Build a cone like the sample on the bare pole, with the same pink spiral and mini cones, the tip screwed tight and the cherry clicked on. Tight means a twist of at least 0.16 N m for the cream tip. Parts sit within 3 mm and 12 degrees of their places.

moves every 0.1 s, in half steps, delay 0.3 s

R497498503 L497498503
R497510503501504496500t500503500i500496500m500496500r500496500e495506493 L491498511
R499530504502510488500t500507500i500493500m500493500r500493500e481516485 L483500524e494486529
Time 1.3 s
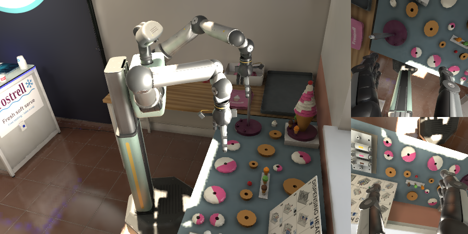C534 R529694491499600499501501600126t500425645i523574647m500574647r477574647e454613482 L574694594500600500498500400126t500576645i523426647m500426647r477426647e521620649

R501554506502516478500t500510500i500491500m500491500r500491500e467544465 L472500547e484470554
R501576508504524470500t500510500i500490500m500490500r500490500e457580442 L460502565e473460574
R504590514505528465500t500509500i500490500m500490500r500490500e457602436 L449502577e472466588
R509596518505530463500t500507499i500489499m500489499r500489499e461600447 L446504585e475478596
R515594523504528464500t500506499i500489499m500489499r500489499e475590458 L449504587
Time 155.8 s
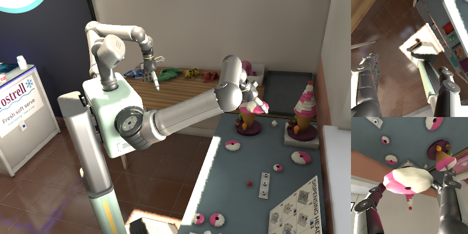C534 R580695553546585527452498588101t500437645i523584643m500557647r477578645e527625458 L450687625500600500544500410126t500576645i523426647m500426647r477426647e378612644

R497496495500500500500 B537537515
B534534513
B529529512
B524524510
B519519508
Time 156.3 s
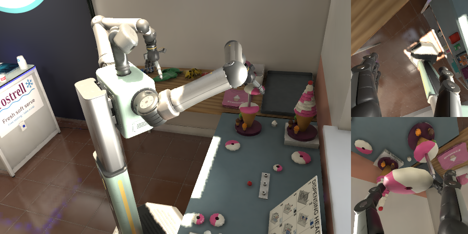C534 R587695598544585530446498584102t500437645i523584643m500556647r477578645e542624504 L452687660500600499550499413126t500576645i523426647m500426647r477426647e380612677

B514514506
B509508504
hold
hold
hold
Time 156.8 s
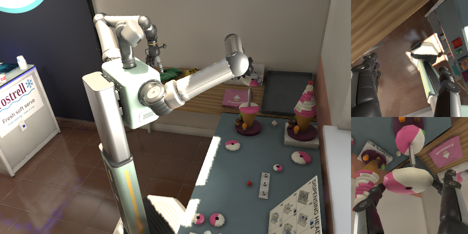C534 R589695616543585531444498583102t500437645i523584643m500556647r477578645e547624521 L452687675500600499552499415126t500576645i523426647m500426647r477426647e380612689

hold
hold
hold
hold
hold
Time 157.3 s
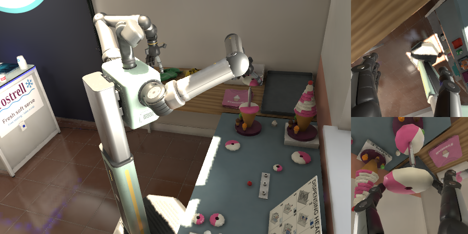C534 R589695616543585531444498583102t500437645i523584643m500556647r477578645e547624521 L452686674500600500552500415126t500576645i523426647m500426647r477426647e380612689

hold
R496494507
R496492520500502500500
R495490525
R494492521500502500500
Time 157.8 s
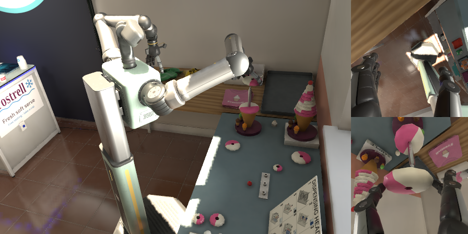C534 R589695616543585531444498583102t500437645i523584643m500556647r477578645e547625521 L452686674500600500552500415126t500576645i523426647m500426647r477426647e380612690

R494494511
hold
hold
hold
hold
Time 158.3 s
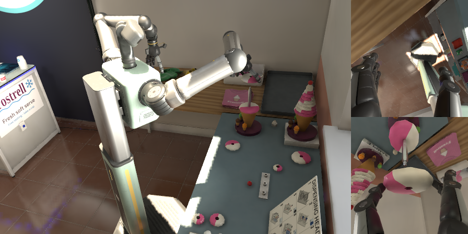C534 R588693622543585530445498584102t500437645i523584643m500556647r477578645e546624527 L452687674500600500552500415126t500576645i523426647m500426647r477426647e380612690

hold
R498516493
R496536486500498500500
R496546486
R497544487
R496540492
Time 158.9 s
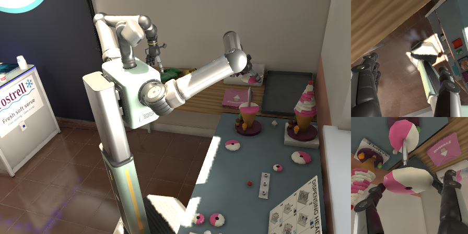C534 R588694621543585530445498584102t500437645i523584643m500556647r477578645e547624527 L452686674500600500552499415126t500576645i523426647m500426647r477426647e380612690

R498534496
R498532499e503512505
R498532499
R498540496
R500552497
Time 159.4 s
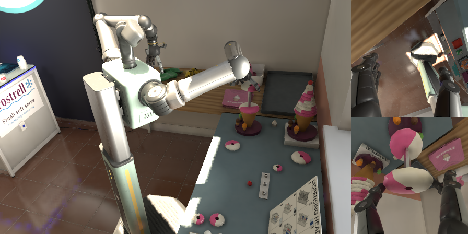C534 R587707619543585531444498583101t500437645i523584643m500556647r477578645e549631525 L452686674500600500552500415126t500576645i523426647m500426647r477426647e380612690

R501570498
R501586498
R501582498501500498500e507538514
R501564498e504528511
R501542498
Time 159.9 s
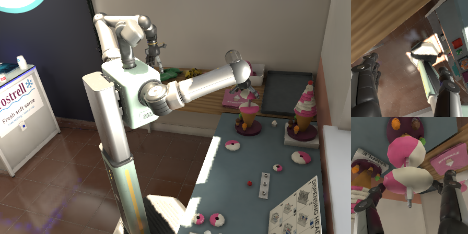C534 R587720619543585531444498583102t500437645i523584643m500556647r477578645e551637526 L452686674500600500552500415126t500576645i523426647m500426647r477426647e380612689

R501528498
R501514498
hold
hold
Rt500507501i500504497m500488501
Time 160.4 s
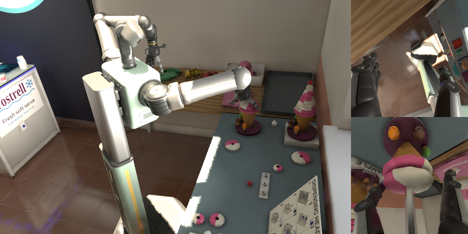C534 R587737619543585531444498583101t500437645i523584643m500556647r477578645e552645528 L452686674500600500552500415126t500576645i523426647m500426647r477426647e380612690

R501496498t500502501i500502499m500496501
Rt500499500i500501500m500501500
hold
R501494498t500499500
R497490497t500499500m500501500
R485484487t500496500i500503498m500504500r500504498
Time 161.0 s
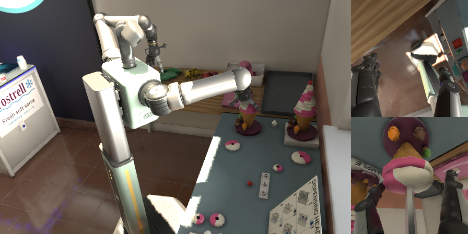C534 R587737619544585531444498583104t500436645i523584643m500558647r477578645e552645528 L452686674500600500552500415126t500576645i523426647m500426647r477426647e380612690

R469478475t500497500i500507496m500505500r500509495
R463468460i500511493m500506500r500514492
R468462445i500510493r500514492
R494468428i500507495m500502500r500512492
R522480420499502502500t500501500r500510492e495490424
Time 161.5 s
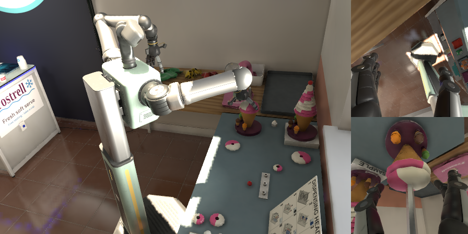C534 R583734616544584531444498583112t500433645i523588641m500562647r477584642e552644525 L452687674500600500552500415126t500576645i523426647m500426647r477426647e380612690

R536490428i500504497r500507494e494494435
R539496439500502500500i500504496r500505496
R547502440i500504496
R555508434500502500500i500504496r500501499
R559514425i500506495
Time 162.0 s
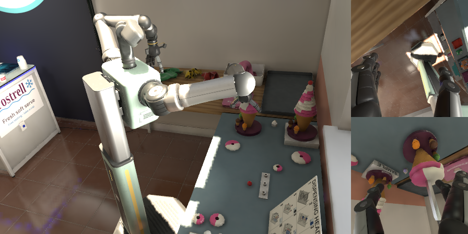C534 R587728596544585530445498584114t500433645i523598634m500565647r477602630e551641504 L452686674500600500552500415126t500576645i523426647m500426647r477426647e380612690

R562520421500502500500e488516449
R565528421e487516453
R563534423501504498500e489524460
R561542423e489526466
R560546427
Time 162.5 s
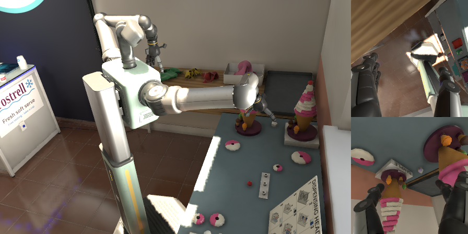C534 R603733576544585530447498585114t500433645i523602630m500565647r477602629e547645488 L452686674500600500552500415126t500576645i523426647m500426647r477426647e380612690

R557550430500502500500
R557556430
R553560432501504498500
R552560434
R549560437
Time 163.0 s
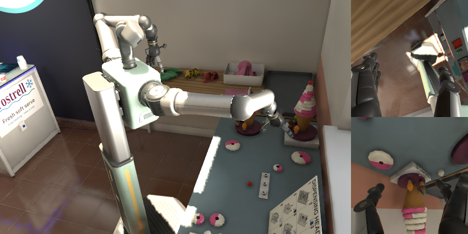C534 R619747555544585528449498586114t500433645i523603629m500565647r477602629e545653481 L452686674500600500552500415126t500576645i523426647m500426647r477426647e380612689

R548556441500502500500
R536542457
R521526471500502497500
R508512484
hold
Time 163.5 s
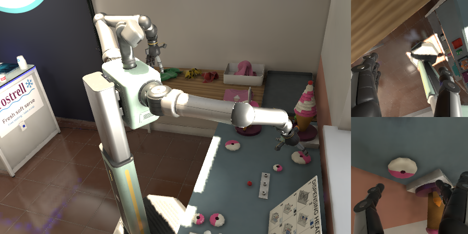C534 R632762540545585528450498587114t500433645i523603629m500565647r477602629e545660482 L453686674500600500552500415126t500576645i523426647m500426647r477426647e380612689

hold
hold
R499498502
hold
hold
hold
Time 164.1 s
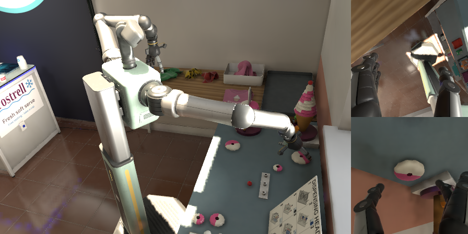C534 R634764537546585527451498587114t500433645i523603629m500565647r477602629e546662483 L453686674500600500552500415126t500576645i523426647m500426647r477426647e380612689

hold
R497496500
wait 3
R503516505t500501500
R511536509t500506502i500499501m500490502r500498501
R515552513t500501500i500499500m500499500r500501500
R520556514500500500500t500504501m500494501r500501500
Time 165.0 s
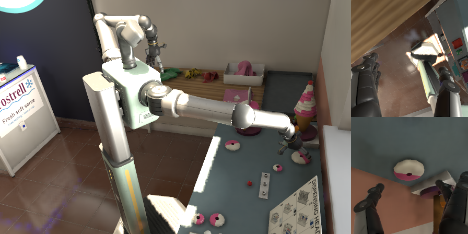C534 R634766537546584527451498587114t500434645i523603629m500565647r477602629e546663484 L452686674500600500552500415126t500576645i523426647m500426647r477426647e380612689

R518546512t500512502i500498502m500483502r500498502
R512532510t500499500i500503497m500500499r500499501
R506514505t500497499i500503497m500506499r500501499
Rt500495498i500504496m500511497
Ri500503498m500506499
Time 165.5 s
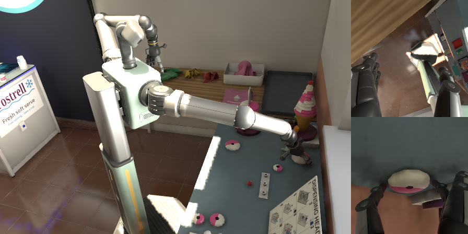C534 R640778541546584527451499587095t500440646i523599633m500553649r477599632e549672495 L453686674500600500552500415126t500576645i523426647m500426647r477426647e380612689

Rt500497499i500502498
Rt500504500i500504497m500498500r500501499
Rt500509500m500494500
R497504495t500512500m500491500
Rt500512501m500489500
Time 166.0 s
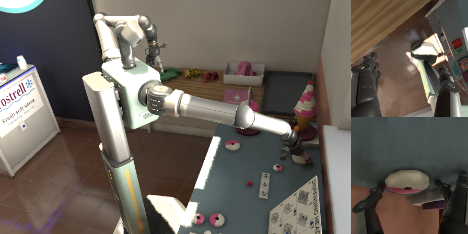C534 R640778541547584527451500587109t500436644i523601631m500563647r477602630e549673496 L452686674500600500552500415126t500576645i523426647m500426647r477426647e380612689

Rt500510501m500495500
Rt500509501m500495500
Rt500500501i500501499
R493502499t500503502i500499501m500490501r500499500
R493500499t500507502i500496504m500485501r500496504
Rt500509502i500493506m500488501r500493505
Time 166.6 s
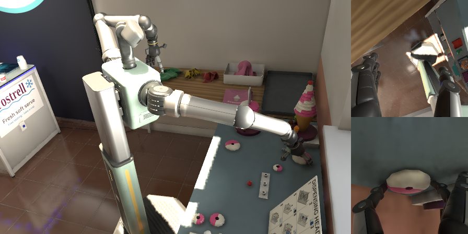C534 R640778541547584526451500587094t500442644i523601631m500553646r477601631e549673496 L452686674500600500552500415126t500576645i523426647m500426647r477426647e380612689

Rt500513501i500493506m500486500r500494505
Ri500494505r500493505
Rt500511500i500495504r500493504
R496498499r500495503
R496480499t500511501i500497502r500495503
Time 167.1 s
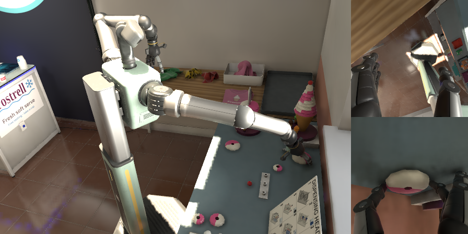C534 R640778541546584527451499587092t500441645i523594637m500550647r477593637e549673496 L452686674500600500552500415126t500576645i523426647m500426647r477426647e380612689

R497456497r500494503
R497432500
R491418505
R485414519500498500500r500496502
R477416531500496500500e497452485
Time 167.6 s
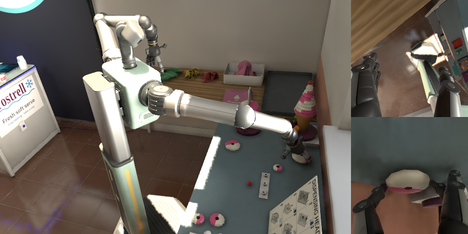C534 R640772541546585527451499587091t500441645i523588641m500551647r477583643e549668492 L453686674500600500552500415126t500576645i523426647m500426647r477426647e380612689

R471420541500494500500
R465424549500492500500
R459428557499490502500
R455428561499490502500
R453428567500490500500
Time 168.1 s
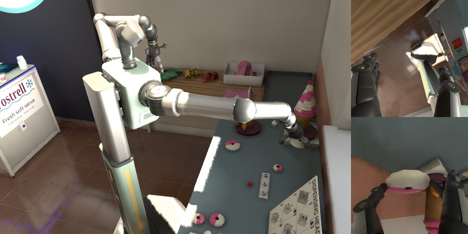C534 R636752547545584529449499586091t500442645i523587641m500551647r477579645e547657487 L453686674500600500552500415126t500576645i523426647m500426647r477426647e380612689

R451430569500490500500e503468515
R450432570500490500500e503464521
R450432570500490500500e504466524
R450432567499490502500e506468531
R450432567500490503500e506468536
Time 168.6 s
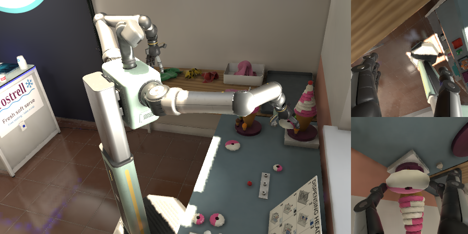C534 R623731567542585533440499580091t500441645i523587641m500551647r477579645e547647488 L453686674500600500552500415126t500576645i523426647m500426647r477426647e380612689

R450432570502490501500e505468538
R450432570500490500500e504466542
R449432572500490500500e503464547
R449438569500490500500
R448440573500490500500
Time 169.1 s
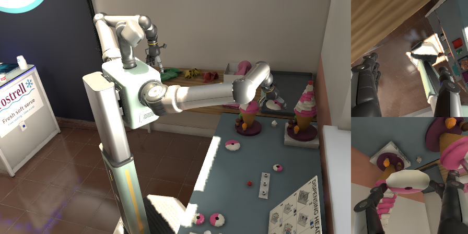C534 R610713587538585537433498574091t500441645i523587641m500551647r477579645e548638496 L453686674500600500552500415126t500576645i523426647m500426647r477426647e380612690

R445446576500490500500
R445454576500490500500
R449466572500490500500e496472561
R459478557500492500500
R471488538
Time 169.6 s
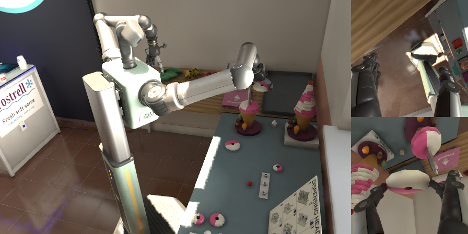C534 R596697608535585540426498567091t500441645i523587641m500551647r477579645e548629510 L452686674500600500552500415126t500576645i523426647m500426647r477426647e380612689

R483496517500498500500
hold
R500498497
hold
hold
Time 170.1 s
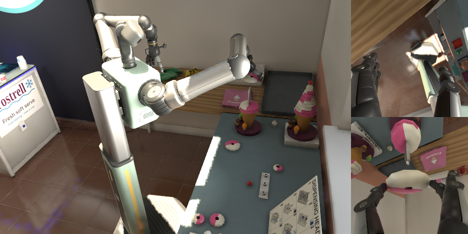C534 R589693620533585541423499564091t500442645i523587641m500551647r477579645e548626518 L452687674500600500552500415126t500576645i523426647m500426647r477426647e380612690

hold
hold
R498498496
R499498494
hold
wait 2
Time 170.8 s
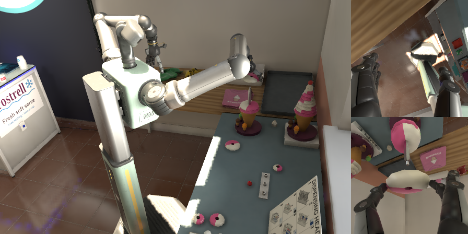C534 R589693620533585542423499564091t500442645i523587641m500551647r477579645e548626518 L452686674500600500552500415126t500576645i523426647m500426647r477426647e380612690

R494516495
R492534491
R493544489500498500500
R495542491
R497538495
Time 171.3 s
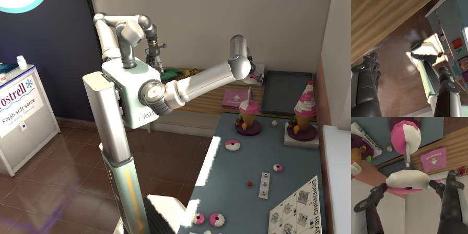C534 R588697619533585542423499564091t500442645i523587641m500551647r477579645e549628517 L452686674500600500552500415126t500576645i523426647m500426647r477426647e380612690

R497534497
R497532497
R498532499
R498534499e503514505
R500542497e503516505
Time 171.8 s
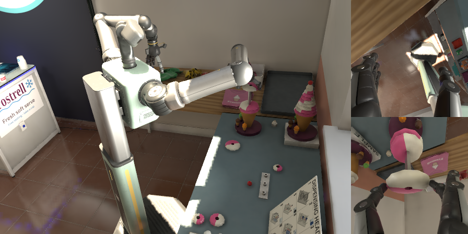C534 R587707619532585542422499563091t500442645i523587641m500551647r477579645e550633516 L452686674500600500552500415126t500576645i523426647m500426647r477426647e380612690

R501560498m500484500r500499500e506526505
R501576498
R503568500
R501556498
R501540498
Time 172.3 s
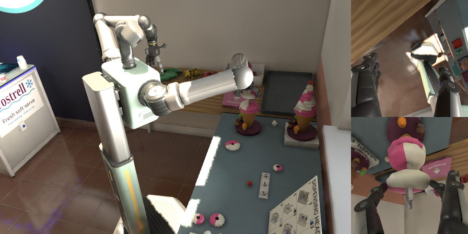C534 R587723618532585542422499563091t500442645i523587641m500552647r477577645e552640517 L452686674500600500552500415126t500576645i523426647m500426647r477426647e380612689

R503526500
R501512498
hold
hold
hold
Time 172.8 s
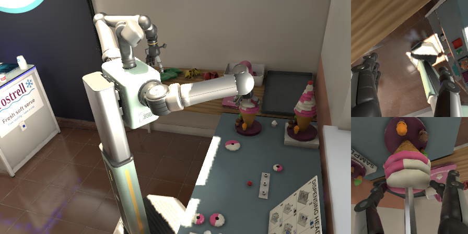C534 R587733618532585542422499563091t500442645i523587641m500552647r477577645e553646518 L452686674500600500552500415126t500576645i523426647m500426647r477426647e380612690

R503496500t500505500i500501499m500491500
Rt500501500i500501500m500500501
R501494498t500499500m500501500
Ri500501499
R500494500t500498500
R498492496i500499501m500499500
R488486483t500500501i500498502
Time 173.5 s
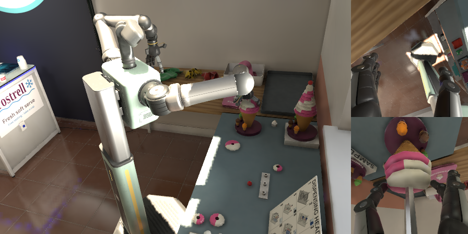C534 R587733618532585542422499563095t500442645i523587641m500554647r477577645e553646518 L452686674500600500552500415126t500576645i523426647m500426647r477426647e380612690

R477482468t500501500i500499501
R463478454t500499500i500507495m500503500r500510495e496484458
R454478442500502500500i500512491m500506500r500516491e493484448
R450498435500506500500t500498500i500508494r500516490e493498445
R448524434500508500500i500506495r500515490e495514449
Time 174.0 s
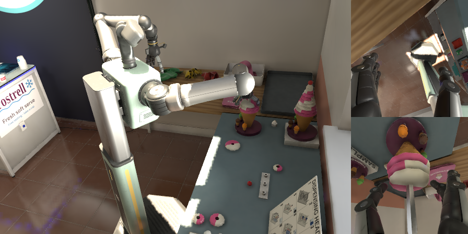C534 R584730614532585542422499563095t500441645i523586642m500554647r477578645e552643512 L452686674500600500552500415126t500576645i523426647m500426647r477426647e380612690

R448546437500508500500i500511491e496522455
R450558438500508500500t500499500r500507495e496530463
R449566440500510500500i500508493e495534465
R450570441500510500500e494534469
R450572441499510502500i500504496r500502498
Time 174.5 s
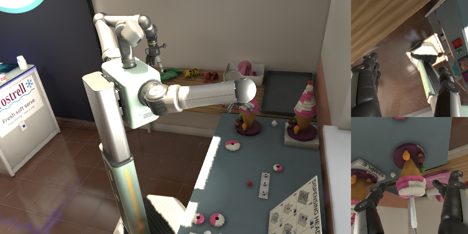C534 R571733599535584541426499567103t500439645i523593637m500559647r477599632e551645500 L452686674500600500552500415126t500576645i523426647m500426647r477426647e380612690

R451570439500510500500i500502498
R452568442500510500500
R455564445500508500500
R465550458500506500500i500502498
R476532473500504500500e488538474
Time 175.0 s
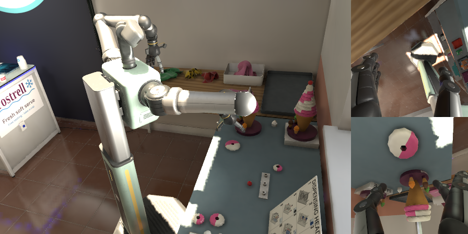C534 R556755581539585536433499574103t500439645i523598634m500559647r477601631e548658489 L452686674500600500552500415126t500576645i523426647m500426647r477426647e380612689

R489514485e491524480
R495504493i500504496
hold
hold
hold
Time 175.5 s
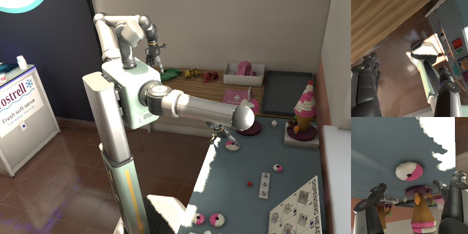C534 R549764573540585534436499577103t500439645i523595635m500559647r477601631e546665484 L452686674500600500552500415126t500576645i523426647m500426647r477426647e380612689

hold
hold
R499498502
hold
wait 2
R505516504t500501500i500507494r500502498
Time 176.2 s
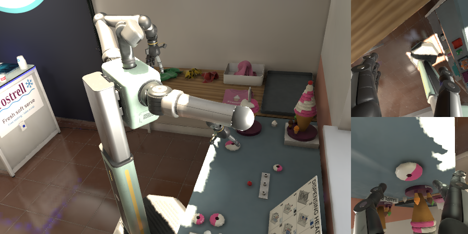C534 R549764573540585535436499577103t500439645i523595635m500559647r477601631e546665484 L452686674500600500552500415126t500576645i523426647m500426647r477426647e380612690

R511536509t500507500m500490501r500501499
R517550514t500501500i500507494m500499500r500502498
R520554519t500504500m500495500r500502498
R519546518t500499499m500503499r500503497e509520530
R514532511503500500500e505512522
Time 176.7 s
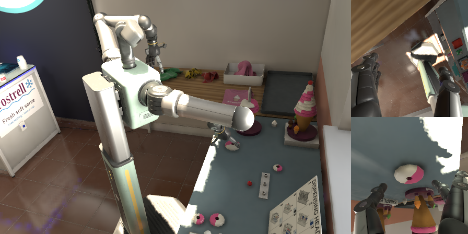C534 R552771575540585534436499577095t500442645i523599632m500555647r477600631e547669487 L452686674500600500552500415126t500576645i523426647m500426647r477426647e380612690

R506516505e501508511
hold
Rt500500501
Rt500501501
Rt500504501m500498500r500502498
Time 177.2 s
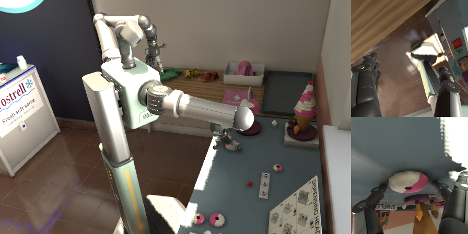C534 R555778579541584535437499577099t500440644i523601630m500557646r477600631e548672492 L452686674500600500552500415126t500576645i523426647m500426647r477426647e380612689

R500506497502500504500t500508501m500494500
R500504497t500511500m500491500
Rt500513500m500488500r500503497
Rt500512501m500494501
Rt500511501m500494501
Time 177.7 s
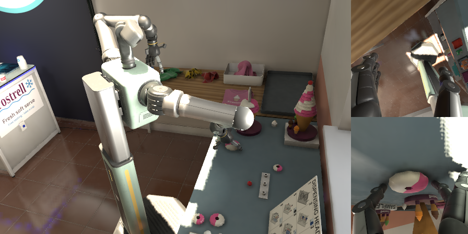C534 R555778578542585534437500578094t500442644i523601630m500554646r477599632e548672492 L452686674500600500552500415126t500576645i523426647m500426647r477426647e380612690

Rt500503501m500498500
R496504499t500502501i500500499m500492500r500503498
R497502497t500506501i500497503m500487499r500499500
Rt500508501i500494505m500486499r500495504
Rt500509501i500493505r500494505
